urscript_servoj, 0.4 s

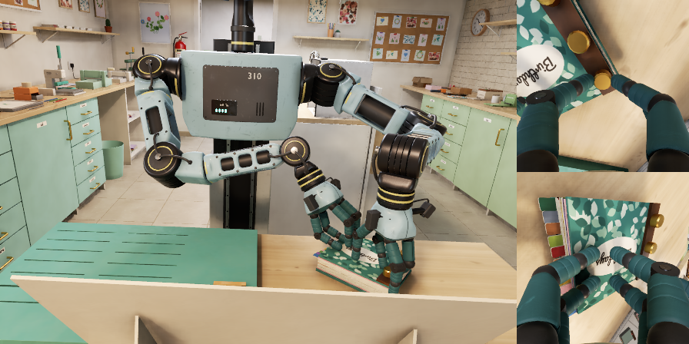R joints 43 -10 -76 88 20 -71 33, 391 247 55, 39 51 -77, 47 61 64, 9, tips 19 -10 130, 19 15 131, -19 15 131, -19 -11 129. L joints 56 51 -57 93 -110 96 53, 504 287 62, 0 0 -100, 95 32 0, 16, tips 18 15 132, 19 -17 132, -19 -56 131, -19 56 131. Torso joints 684. Base. Camera 1062 40 441, -94 2 -33, 0 100 4
servoj([0.7559, -0.1759, -1.3212, 1.5311, 0.3465, -1.2431, 0.5736]) # right
rq_move(233) # right
set_thumb([0.019, -0.010, 0.130]) # right
set_index([0.019, 0.015, 0.131]) # right
set_middle([-0.019, 0.015, 0.131]) # right
set_ring([-0.019, -0.011, 0.129]) # right
servoj([0.9782, 0.8986, -0.9887, 1.6216, -1.9255, 1.6750, 0.9275]) # left
rq_move(219) # left
set_thumb([0.018, 0.015, 0.132]) # left
set_index([0.019, -0.017, 0.132]) # left
set_middle([-0.019, -0.056, 0.131]) # left
set_ring([-0.019, 0.056, 0.131]) # left
set_torso([0.684])
set_base([0.000, 0.000, 0.0000])

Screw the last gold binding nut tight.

servoj([0.7513, -0.1772, -1.3280, 1.5143, 0.3416, -1.2307, 0.5740]) # right
rq_move(199) # right
set_thumb([0.019, -0.026, 0.134]) # right
set_middle([-0.019, 0.014, 0.131]) # right
set_ring([-0.019, -0.026, 0.134]) # right
servoj([0.9855, 0.9158, -1.0039, 1.6403, -1.9091, 1.6676, 0.7047]) # left
rq_move(253) # left
set_thumb([0.019, 0.012, 0.130]) # left
set_index([0.019, -0.011, 0.130]) # left
set_base([0.000, 0.000, 0.0002])
